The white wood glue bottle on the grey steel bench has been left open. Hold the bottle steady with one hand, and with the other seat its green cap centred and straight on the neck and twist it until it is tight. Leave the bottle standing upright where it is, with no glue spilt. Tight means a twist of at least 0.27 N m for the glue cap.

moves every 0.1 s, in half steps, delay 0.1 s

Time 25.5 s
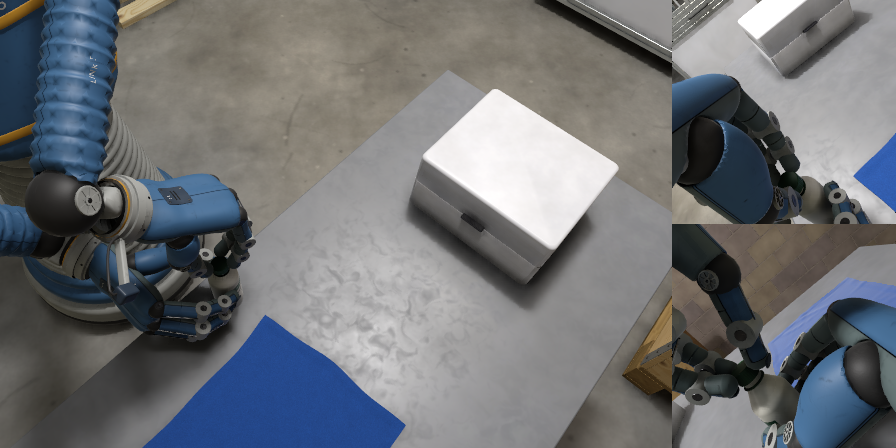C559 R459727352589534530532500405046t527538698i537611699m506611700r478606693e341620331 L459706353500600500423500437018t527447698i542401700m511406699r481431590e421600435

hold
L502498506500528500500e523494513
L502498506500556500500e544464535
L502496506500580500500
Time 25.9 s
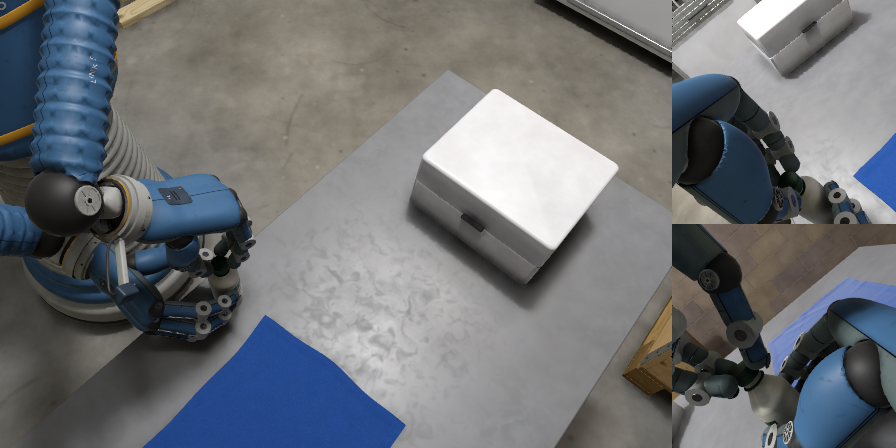C559 R459727352589534530532500405046t527538698i537611699m506611700r478606693e341620331 L459706353500600500418500443017t526447698i542401700m510406699r481431590e424596438

L502496506500596500500e564430568
L500496506500608502500
L500498506500616502500e582438591
L500498506498620502500
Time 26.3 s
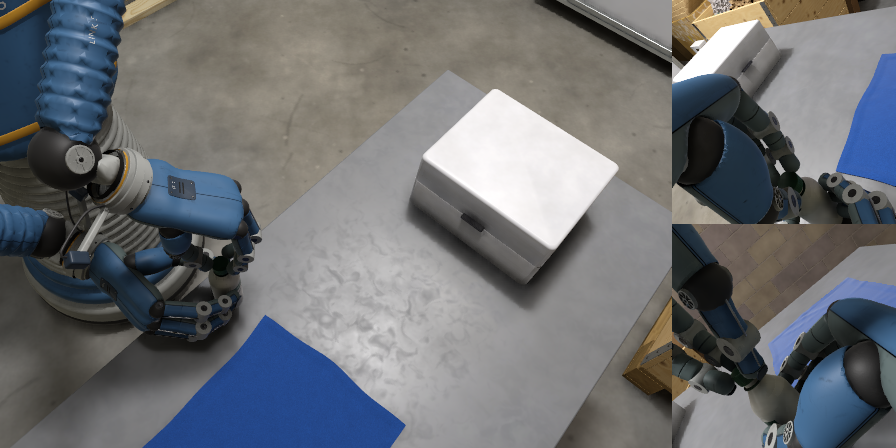C559 R459727352589534530532500405046t527539698i537611700m506611700r478606693e341620331 L460706353501600501400501497017t526447698i542401700m510406699r481431590e434581451

L500498506498622502500e598472604
L500498506498622502500
L502498506498606502500e598516592
Rt499517496i500490498m501494498 L502496506498590502500t502483495i498512496
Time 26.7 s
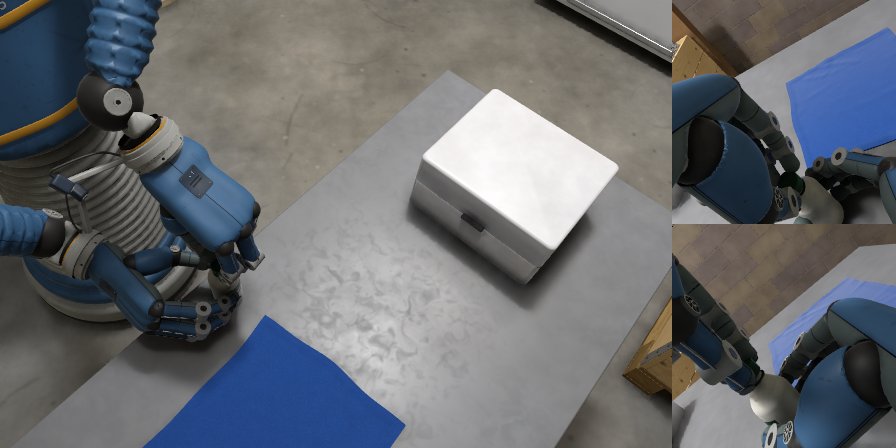C559 R459727352589534530532500405046t527539698i537611700m506611700r478606693e341620331 L460706353501600501423500564017t526447698i542401700m510406699r481431590e449576468

L502498504498576504500
L500498502498568504500
L502498502496560502500e550540535
L502496502496554502500
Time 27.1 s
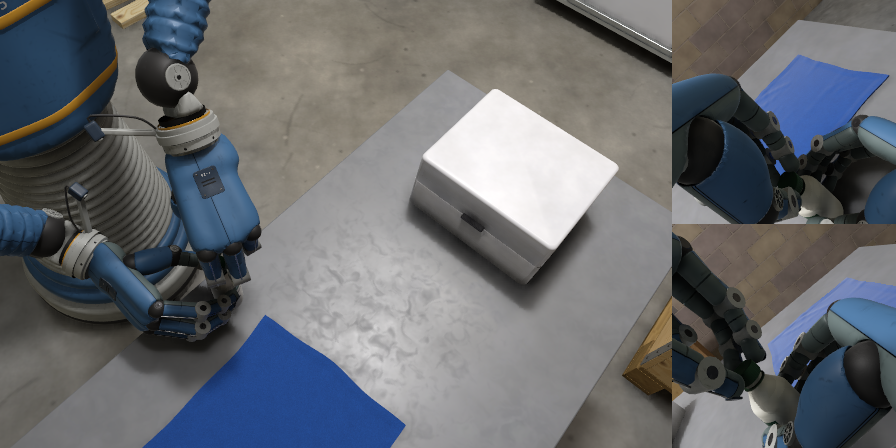C559 R459727352589534530532500405046t526538698i537610699m507610700r478606693e341620331 L460706354501600501456499590017t526447698i542401700m510406699r481431590e457578476

L502496502496550502500
L502498502498548502500
L502498502498550502500
L502498502498550502500e564626532
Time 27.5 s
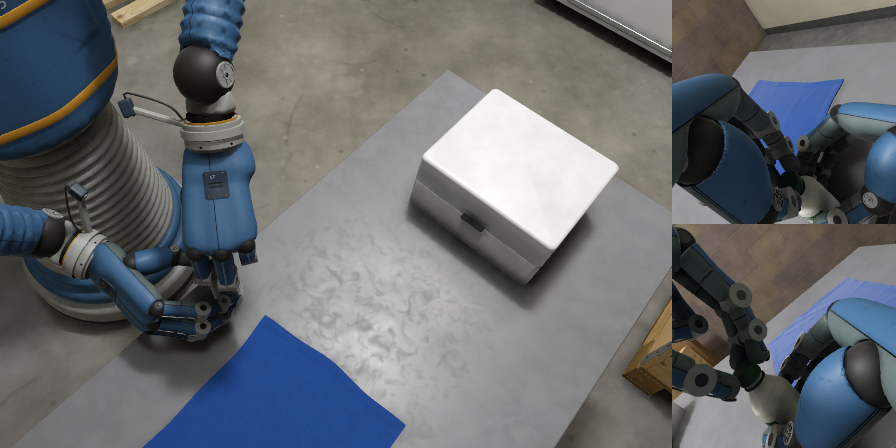C559 R459727352589534530532500405046t526538698i537610699m507610700r478606693e341620331 L461706353501600501490499599017t526447698i542401700m510406699r481431590e468590484

L502498502498552502500
L500498502498552502500
L500496502498554502500
L500498502498560502500
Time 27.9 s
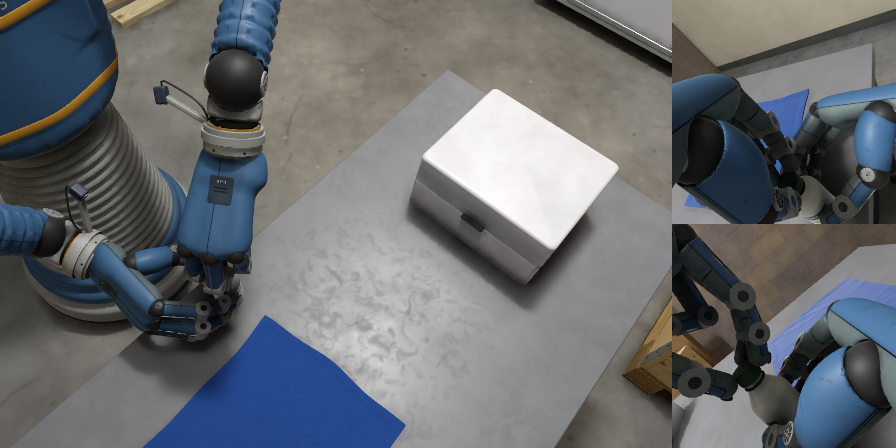C559 R459727352589534530532500405046t526538698i537610699m507611700r478606693e341620331 L461706353501600501521499598017t526447698i542401700m510406699r481431590e476607487

L500498502498566502500e500614460
L498498500498570502500
L498498500500564502500
L496498500500554502500t502484496m500505499
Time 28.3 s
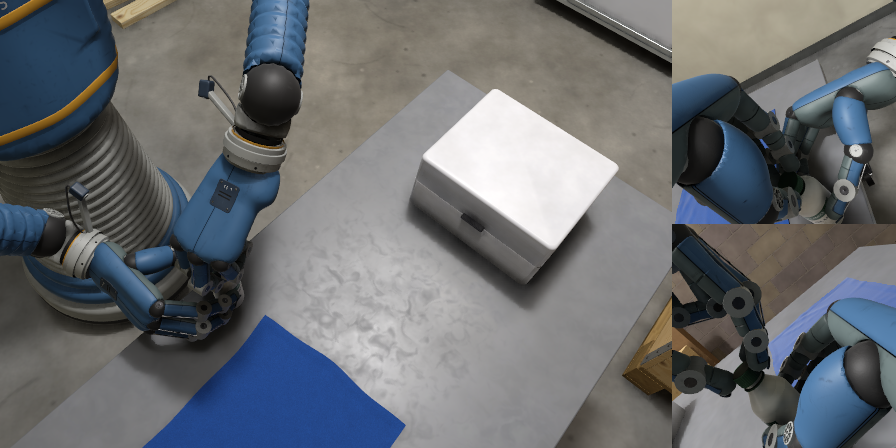C559 R459727352589534530532500405046t526538698i537610699m507611700r478606693e341620331 L461706353501600499553500585017t526447698i542401700m510406699r481431590e476620484

L496496502502538500500t501493498i499506498m500502499
Lt500500499i500499500m500500499
Lt500501500i500498500m500498500
Lt500502500i500497500m500497500
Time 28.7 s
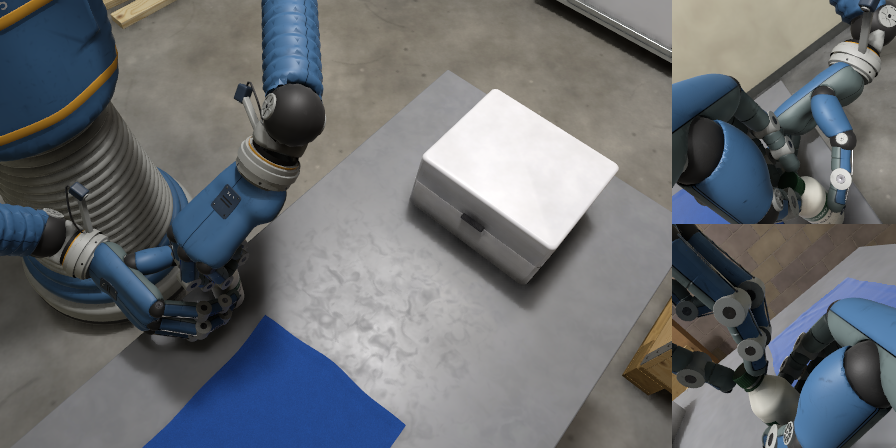C559 R459727352589534530532500405046t526538698i537610699m507611700r478606693e341620331 L461706353499600499573501568019t526448698i542400700m510406699r481431590e472626477

Lt500503500i500497500m500496500
Lt500504500i500496500m500493500r500502505
Li500499500m500494500r500502508
L498498502r501502508
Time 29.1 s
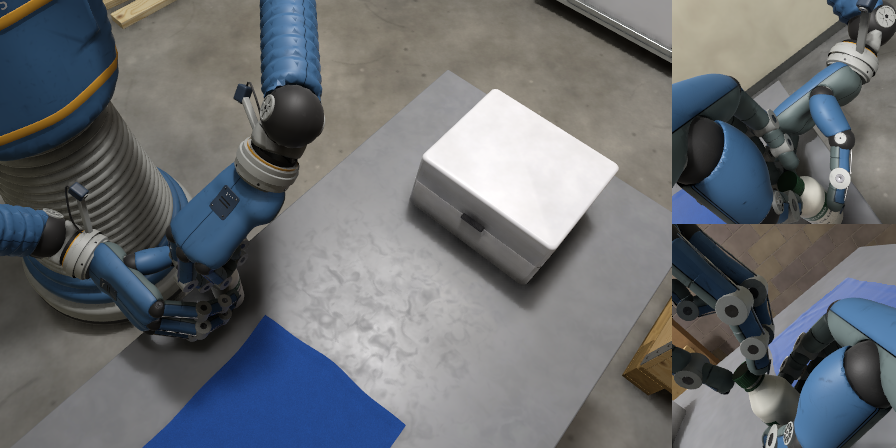C559 R459727352589534530532500405046t526538698i537610699m507611700r478606693e341620331 L461706353500600500573500568027t526451698i542396700m510401699r481432591e472626476

L498498502500482500500m501499500r501501508
L498498502500456500500i500501500r501502507
L500496504498434500500t500501500r500501506e523442551
L498494506498426500500
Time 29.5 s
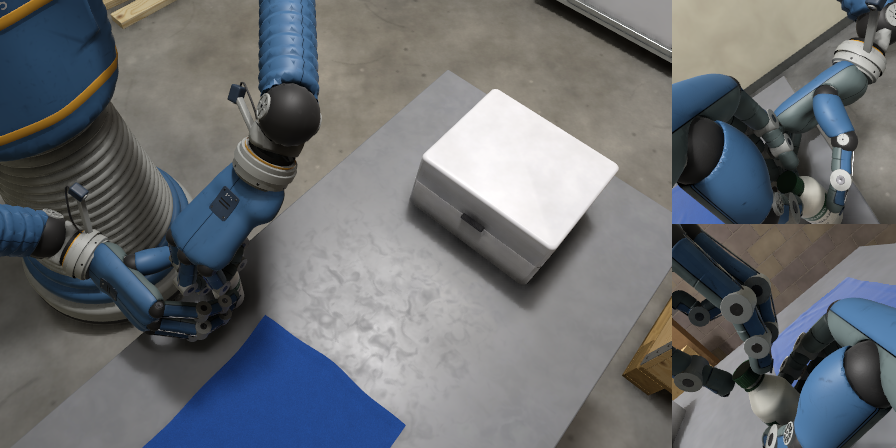C559 R459727352589534530532500405046t526538698i537610699m507610700r478606693e341620331 L461707353500600501567499575030t526453698i542396700m511397699r482435603e473624478

L496494506496428500500r500500502
L496496504496434500500
L496496502498438500500e474406494
L496496502498442500500
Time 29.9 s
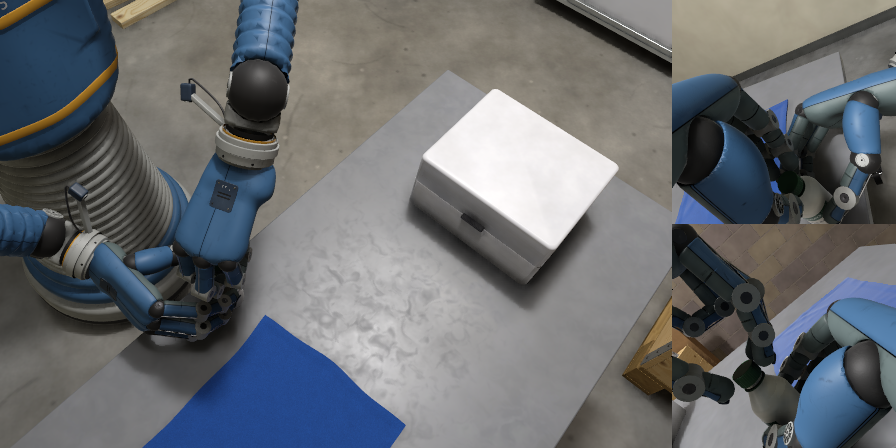C559 R459727352589534530532500405046t526538698i537610699m507611700r478606693e340620331 L461707353500600500525500597031t526454698i542397700m511397699r482435606e473602486

L494496502498444500500
L494496504500448498500
L494496504500450498500e393390424
L496496504502450498500
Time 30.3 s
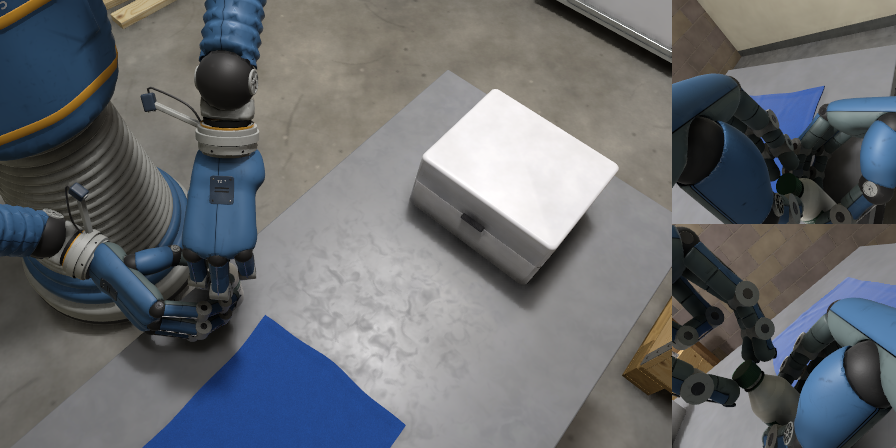C559 R459727352589534530532500405046t526538698i537610699m507611700r478606693e341620331 L461707353499600499495501600031t526454698i542397700m511397699r482435607e465586481

L498496504502450496500
L498496504502450496500e348432399
L498494504504450496500
L498496504504450496500
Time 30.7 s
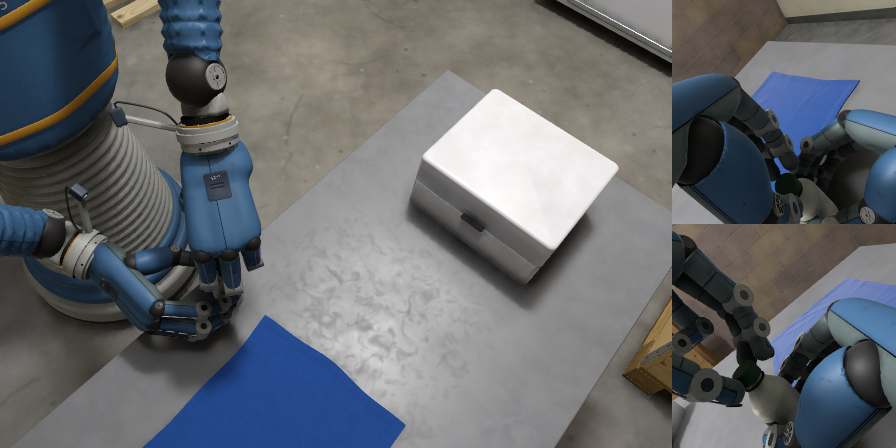C559 R459727352589534530532500405046t526538698i537610699m507611700r478606693e341620331 L460707353498600499463500593031t526454698i542397700m511397699r482435607e433564463

L498498504502450496500e385494427
L498500504502436496500e398506434
L496498502502416496500e422522441
L496500502502398496500
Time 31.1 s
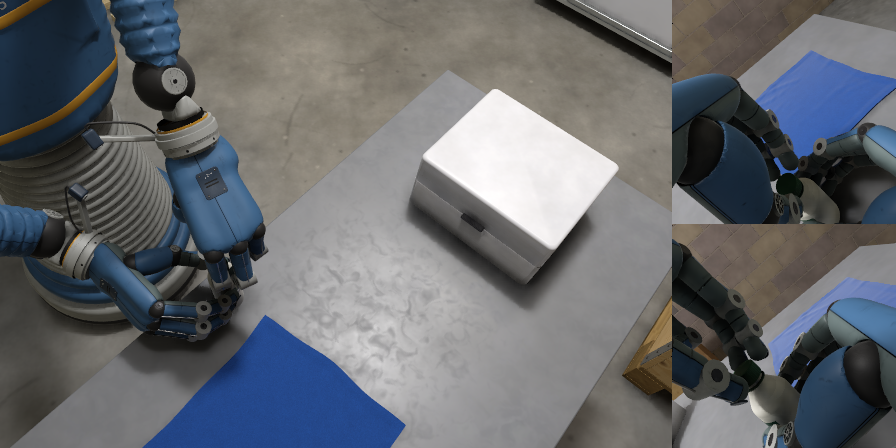C559 R459727352589534530532500405046t526538698i537610699m507611700r478606693e341620331 L461707353498600499439500579031t526454698i542397700m511397699r482435607e417562454

L496500502502388498500e454556439
L494500502502388498500t501499500e478574439
L492502502502390500500e515594443
L492502504502392500500t502498500e537612444
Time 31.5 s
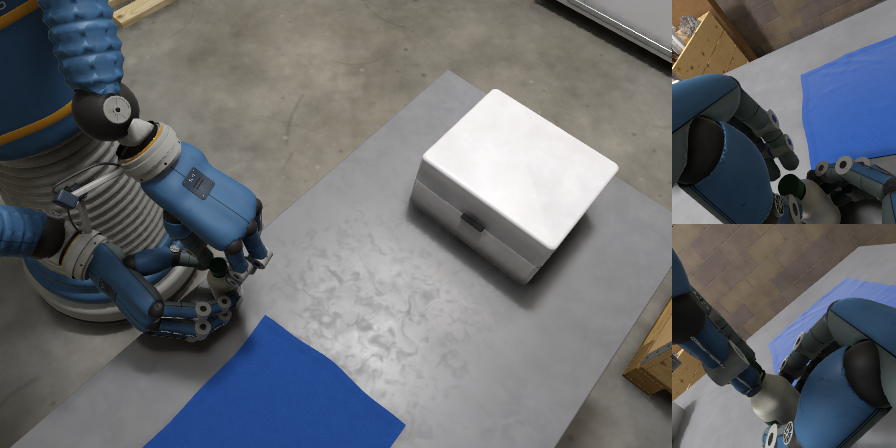C559 R459727352589534530532500405046t526539698i537611700m507611700r478605693e341620331 L461707352500600499402500520032t525455698i542397700m511397699r482435607e406570444

L494502504502396500500t502498500e551630447
L494502504502402502500e555646447
L496502504502412502500e551652455
L496504506500430502500e540636464
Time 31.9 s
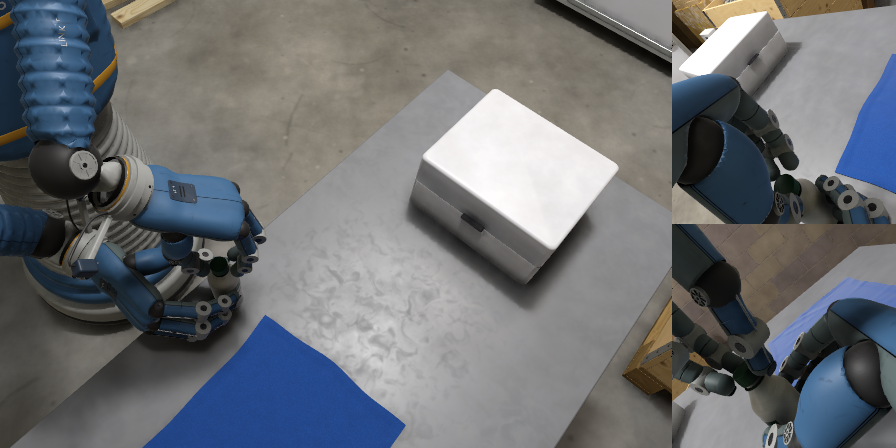C559 R459727352589534530532500405046t526539698i537611700m507611700r478606693e341620331 L460707352501600499409501459030t527453698i542397700m511397699r482435607e413589436

L498504508500452502500t500495500i500505500m500504501
Lt499496500
Lt499496500i500505500m500505500
Lt499502500i500505500m500506500
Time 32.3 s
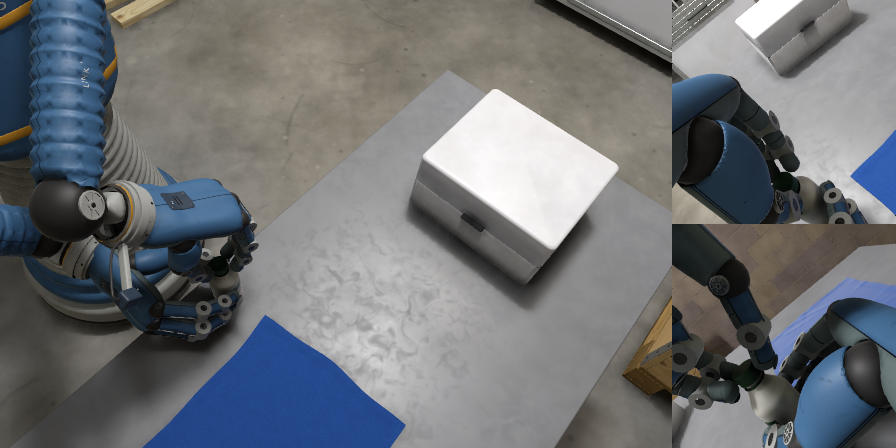C559 R459727352589534530532500405046t526538698i537611700m507611700r478606693e341620331 L460708352501600500423500436024t527450698i542401700m511400700r482435607e415599433

L498498506t500502500i500505500m500501500
Li500506500
Lt500498499i500501499m500502499
Lt500492498i499502498m500505498r500500498
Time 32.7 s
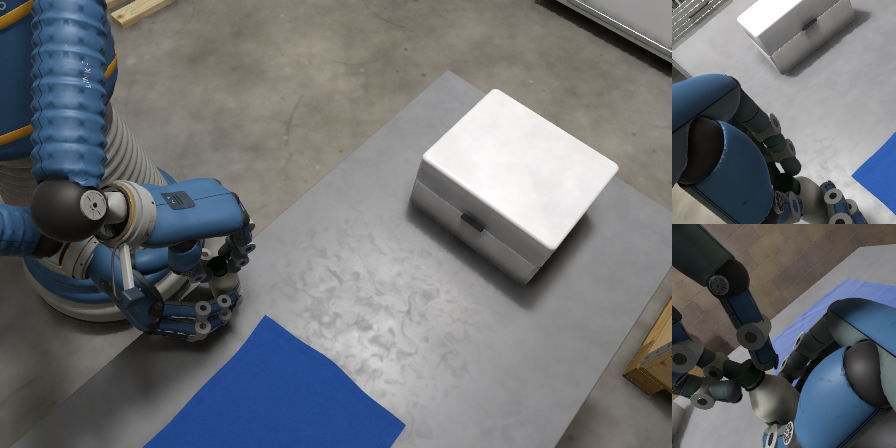C559 R459727352589534530532500405046t526538698i537611700m507611700r478606693e341620331 L460708352500600500423500436023t526452698i542406700m511402700r482435607e416599433

Lt501488497i499504498m499507498r500500495
Lt501487497i499506499
Lt501487497m499507498r500500495
Lr500500495
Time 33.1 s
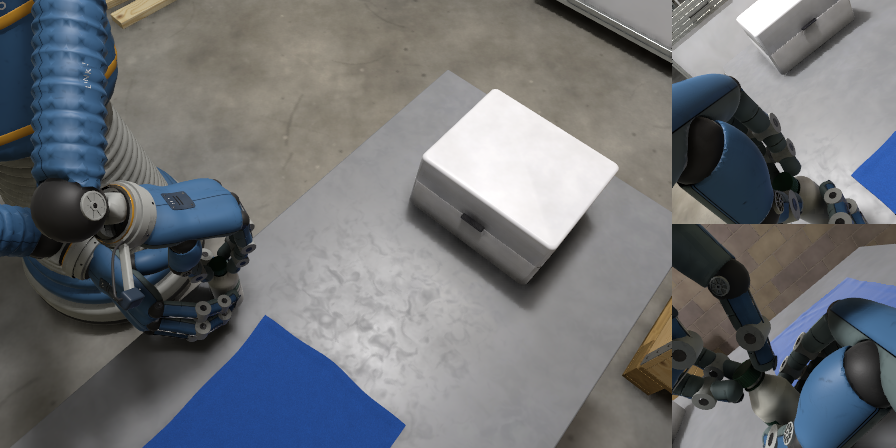C559 R459727352589534530532500405046t526538698i537610700m507611700r478606693e341620331 L460708352500600500423500436019t527450698i542406699m511404700r482435602e416599433

Rt501520496i500489498m500493498r500499500 L498496506500502500500t501486497i498506498m500507497r500500495e508526496
Rt502526494i500485497m500491497r500498500 L500498506500524500500t501482495i498508497m500509496r500499496e529500512
Rt502527494 L500498506500550500500t501480494i498510496m500510495r500499496e556474533
Ri500485496 L500496504500574500500t501477493i498511496m499511495r500499496e569448554
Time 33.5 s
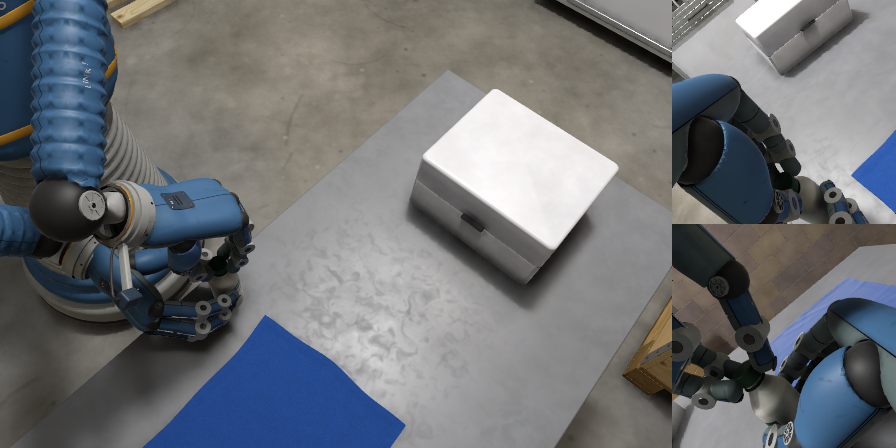C559 R459727352589534530532500405046t526538698i537610700m507611700r478606694e341620331 L460708353501600500421501439018t527450698i542406700m511405700r482435596e417598434

Rt502527493r500499500 L500496504498592502500t501475492i498512496m499512495r500499496
L498496504498604502500t501474492m499513495r499498497e566424572
L498494504498610502500
L496496506500614502500r500498499e575444584
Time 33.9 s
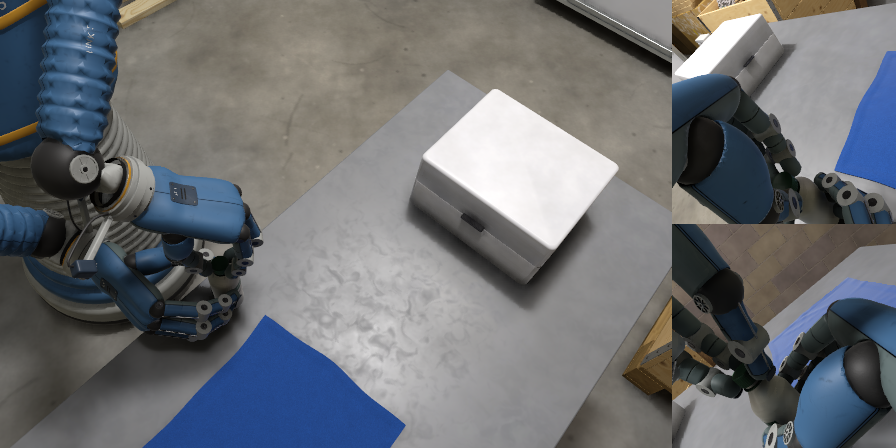C559 R459727352589535530532500405046t526539698i537610700m507610699r478605694e341620331 L460708352501600500401501484017t527449697i542407699m510405699r482433591e427585444

L496496506500614502500
L498496506500614502500e594482591
L498496508498610502500
L498496508498604502500
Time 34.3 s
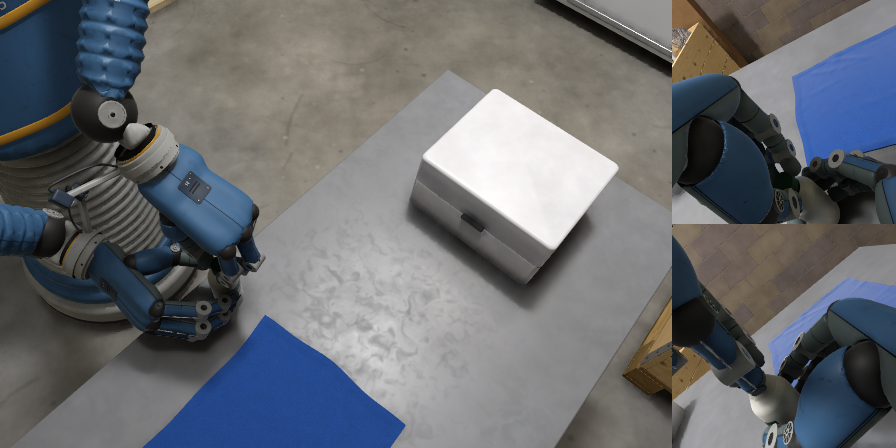C559 R459727352589535530532500405046t526539698i537610699m507610699r478606694e341620331 L460708353501600501418500557017t527449698i542407699m510405699r482431590e443574463

L500496508496588502500e586528571
L500496506496572502500t497475491i497513495e573538556
L500496506496558502500
L500496504498552502500
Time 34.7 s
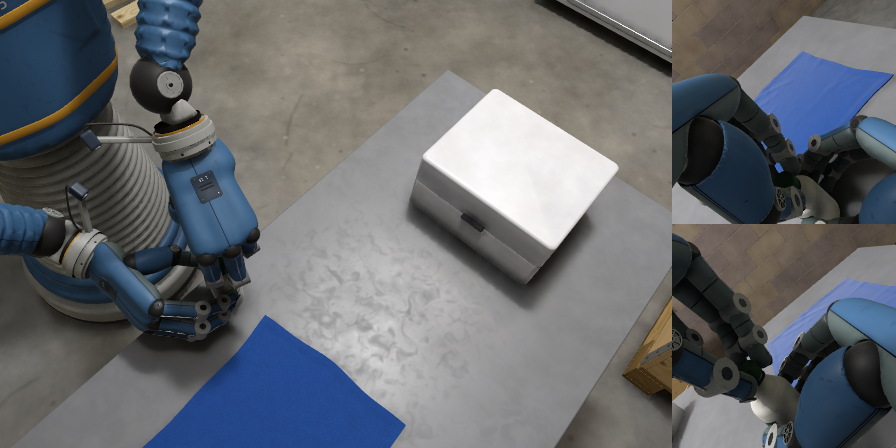C559 R459727352589535529531500405045t526538698i537609699m507610699r478605694e341620331 L460708353501600501456500590016t532448697i542405700m510407699r482431590e454577473

L500496504498550502500t492476492i498516495m500510495
L500496504498548502500
L502496504498538502500
L502496504498524502500t489476492m500509496
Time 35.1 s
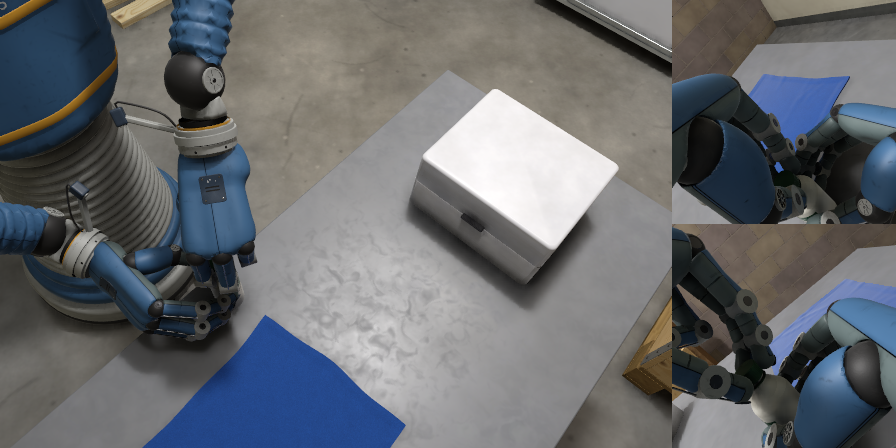C559 R459727352589535529531500405045t527538698i537609699m507610699r478605694e341620331 L460708353501600501483499599016t534447697i542404700m510408699r482431590e463584480

hold
L498496504
Lt487477492i497517494
hold
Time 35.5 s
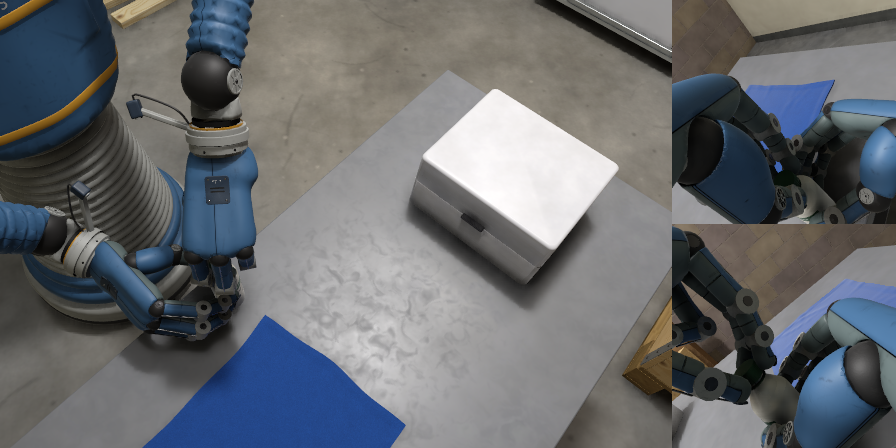C559 R459727352589535529531500405045t527538698i537609699m507610699r478605693e341620331 L460708353500600500489500599015t534447697i542403700m510408699r482431590e465586481

L498496504498504500500t486477492
L498496504500518500500
Rt499528493i499487497 L498496504500532500500t485477492m501508496
L500496504500538500500
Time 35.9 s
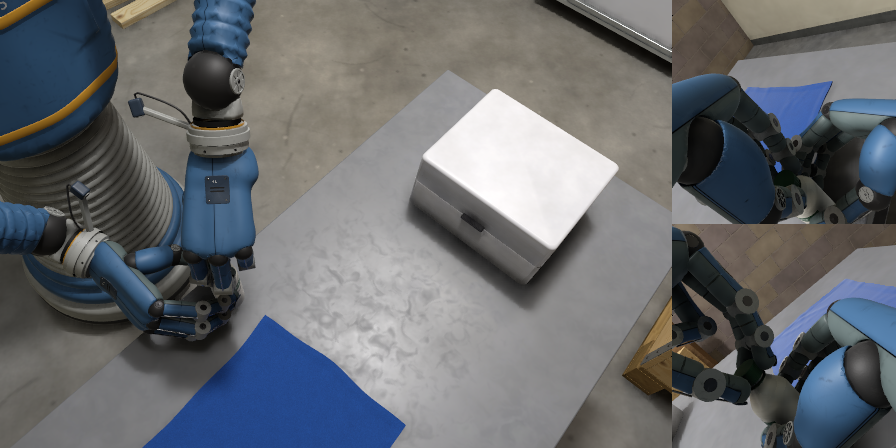C559 R459727352589535529531500405045t527538698i537609699m507610699r478605693e341620331 L460708353500600500496500600016t532447697i542403700m510408699r482431590e468590483

L500496504498534500500
Lt486477492
L498496504498512500500
hold
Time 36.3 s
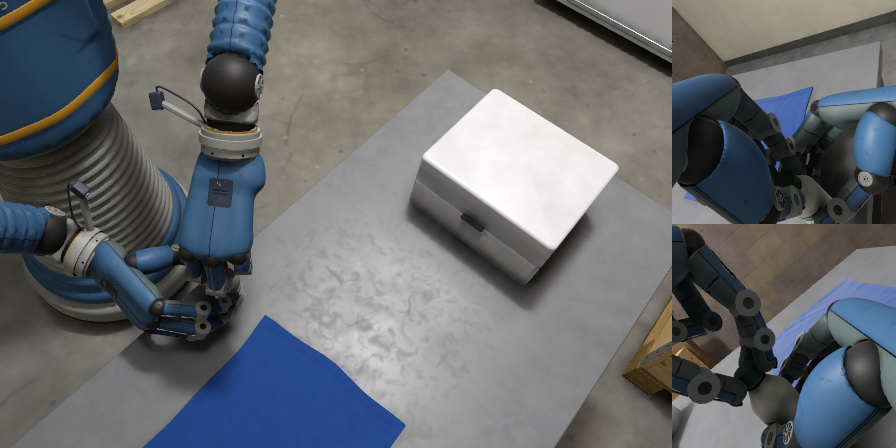C559 R459727352589535528530500405045t527538698i537609699m507610699r478605693e341620332 L460708353500600500509500600016t531447697i543403700m510408698r482431590e472598486

hold
hold
Rt499523495i500489498m500494499
Rt499509498i500496499m500498499 L498496504500504500500
Rt500499500i500501500m500501500r500501500
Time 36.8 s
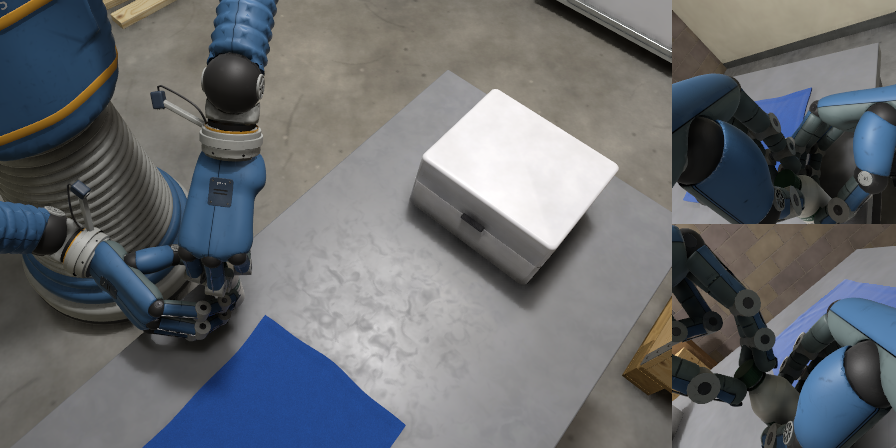C559 R459727352589535528530500405046t527538698i537609699m506610699r478605693e341620332 L460708353500600500510500600016t530447698i543403700m510408698r482431590e473599486

Rt500498500i500502500m500502500r500502500
Rt499498499i500504500m500504500r500503500
Rt499497499i500504500m500505500r500504500 L498496502t500480493i498511496
Rt499492500i500510501m500509501r500515500 Lt505486496i498506498m500511496r500500499
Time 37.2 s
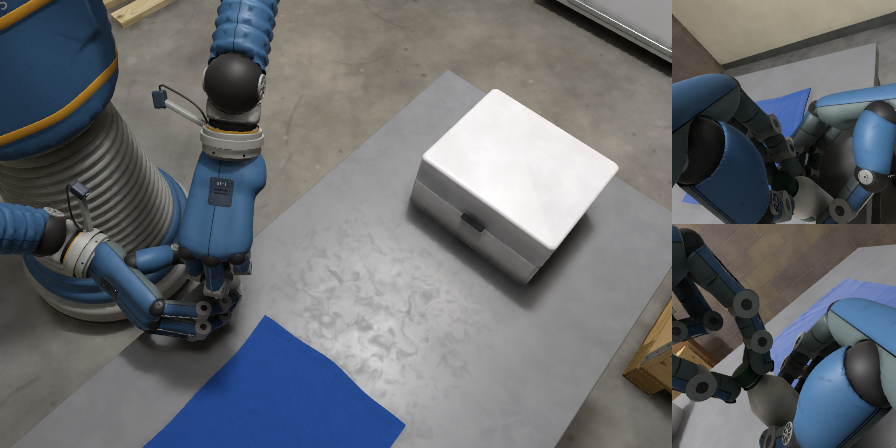C559 R459727352589534530532500405053t527534698i537612699m506613698r478608694e341620331 L460708353500600500511500599015t515447696i542409699m511402700r482431590e473600487

Rt499492500r500514500 Lt507485496
Rt499496500m501505500 Lt507485496
Rm501502500 Lt506484496
R498496502t500499500i500502499m500503500r500502500
